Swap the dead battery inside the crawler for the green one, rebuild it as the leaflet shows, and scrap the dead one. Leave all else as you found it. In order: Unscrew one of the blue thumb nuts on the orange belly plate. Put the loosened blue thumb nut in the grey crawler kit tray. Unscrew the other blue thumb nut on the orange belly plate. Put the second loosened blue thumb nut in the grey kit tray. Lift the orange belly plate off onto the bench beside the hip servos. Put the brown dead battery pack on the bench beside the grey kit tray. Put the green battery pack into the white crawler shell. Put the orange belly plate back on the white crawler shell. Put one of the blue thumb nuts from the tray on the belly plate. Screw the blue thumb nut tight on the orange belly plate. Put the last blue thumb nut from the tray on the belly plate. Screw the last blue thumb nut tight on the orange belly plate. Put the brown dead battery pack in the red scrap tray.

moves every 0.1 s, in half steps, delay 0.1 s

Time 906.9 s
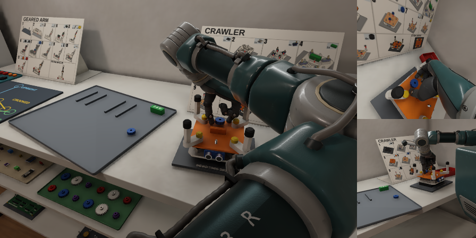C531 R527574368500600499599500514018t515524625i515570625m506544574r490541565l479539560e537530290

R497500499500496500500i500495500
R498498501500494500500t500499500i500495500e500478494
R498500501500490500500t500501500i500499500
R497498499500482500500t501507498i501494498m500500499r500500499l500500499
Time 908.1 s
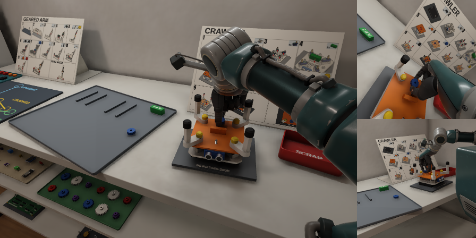C531 R527574368500600498527501596010t516529624i515564625m507544568r490540561l479540555e549534268

R496496501501402502500m500500497r500501497l500500498
R497496503501402502500
R497494503501398502500e477550556
R496494501501400502500t498515496m500501498r499501499l500501499
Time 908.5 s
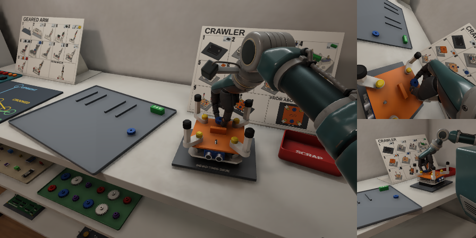C531 R527574369501600499459501591010t517529624i515564625m507544565r491541557l479540552e549541269

R494496500501432502500
hold
R496494500498494501500r500502499l500501499
hold
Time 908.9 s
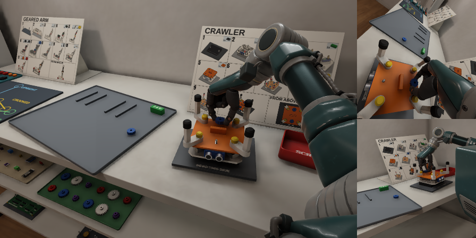C531 R527574369500600500422500562011t517529624i515564625m507545563r490541556l478541552e546546278

hold
R496500501500512500500t498512497i502490497
R496502501500530500500t499504499i500497499
R496500500500562500500t500499500i500501500r500499500
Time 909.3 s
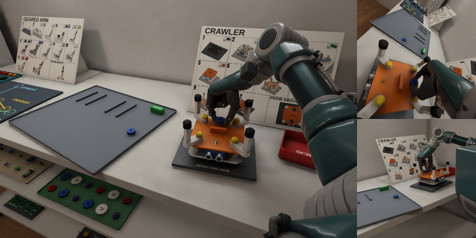C531 R527574369500600500423500564011t516529624i515564625m507545563r490543556l478542551e546546278

R496496500500588500500t501499500i500501500
R496496500500600500500t501499500i500502500
R496496500500602500500t501498500i500502500
R496498500500602500500t501498500i500503500
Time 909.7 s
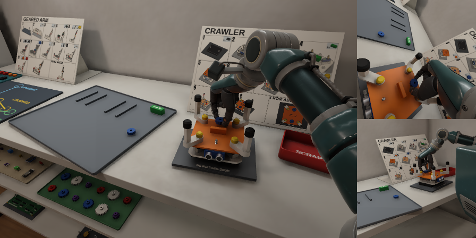C531 R527574369500600499467501594014t516526624i515566625m507545563r490542556l478542551e549545269

R496498500500604500500i500501500
R497498499500608500500t500499500i500501500m500499502r500499502l500499501
R497498499500616500500t499499500m500499506r500499506l501498505
R497500499500622500500i500501500r500499505l500498503
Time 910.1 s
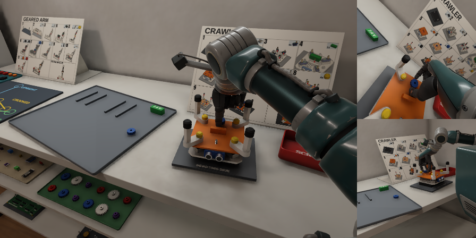C531 R527573369500600499538501592017t516525624i515568625m507545563r490542556l478542551e549539270

R496502501499626498500m500500506l501498506
R496506500497624499500m500500502r500500502e441460590
R495504498497588499500m499500502r500500502l501499504e453456562
R499498496499542496500m499500502r500500502
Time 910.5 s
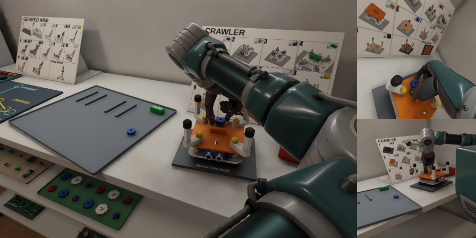C531 R526574369499600500595501532018t516524624i515569625m507544570r490541561l479539557e540534287

Rr500500502
Rm500500502r500500502l500500501
Rt500502500m500500503r500499503
Rt500505500i500496500e498492501
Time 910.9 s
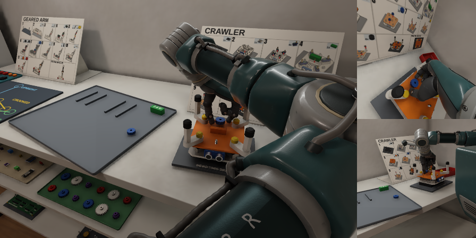C531 R527574368500600500599500514018t516524624i515570625m506544572r490541564l479539559e537531290

R497498499498498501500
R497498499500496500500t500505500e500484496
R497500499501494502500t499500500i500496500e502484493
R497498499500488500500i500496500e504486490
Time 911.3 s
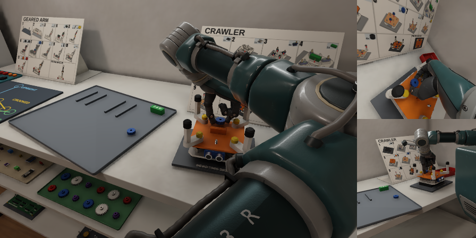C531 R527574368500600499599500515012t516528625i515567625m506543574r490540566l479539560e537529289

R498498501500478500500t500502499i500499500
R498498501500444500500t500509498i500494498m500500499r500501498l500501499
R498498501498406501500t501515496i502488496m500500497r500500497l501500497
R497496499500380500500t501517495i502485495
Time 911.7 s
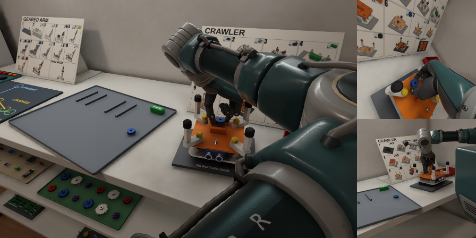C531 R527574369500600499594500534012t515528624i515566625m506544574r490540566l479539559e540527285

R498496501501374502500m500500497r500500497l501500497
R498496501501382502500m500500497r500500497l501500497
R498498501503392501500t501515496m500500497r500500497
R498498501503398501500m500500497r500500497l500500498
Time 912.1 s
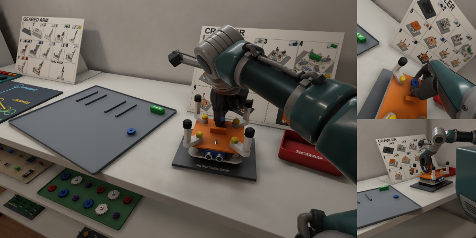C531 R527574368500600498538502593010t515530624i515565625m506544570r490540562l479539556e549533270

R498498501503398501500
R499498503501398502500m500500497r500500497l500501498
R497498503501396502500
R496498501501394502500m500500497r499501498l500501498e472544569
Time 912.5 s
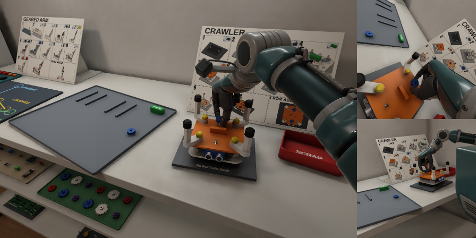C531 R527574369500600499459501591010t515529624i515565625m506544566r491540558l479540553e549542271

R496498500501414502500
R496500500501454502500m500501498l500501499
Rm500501498r500502499
hold
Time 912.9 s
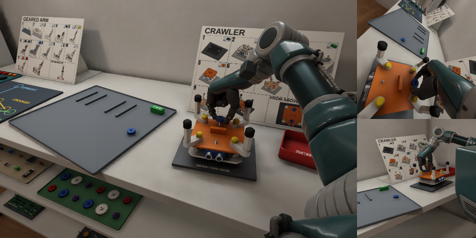C531 R527573369500600500422500562010t515529624i515564625m506544564r490541557l479541552e545546278

hold
hold
R497498499
R497496499
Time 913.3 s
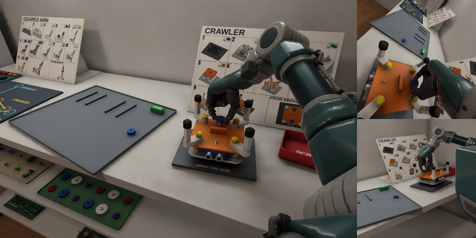C531 R527573369500600500422500562010t515529624i515564625m506545563r490542556l479541551e545546279

hold
hold
hold
R496498500
R496494500
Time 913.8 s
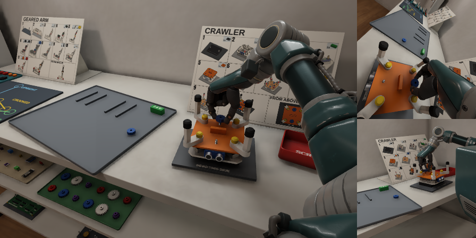C531 R527573369499600500422500562010t515529624i515564625m506545563r490542556l479541551e545546279

R496478500500506500500
R494456500500516500500
R485434500499524498500
R470424499499528498500
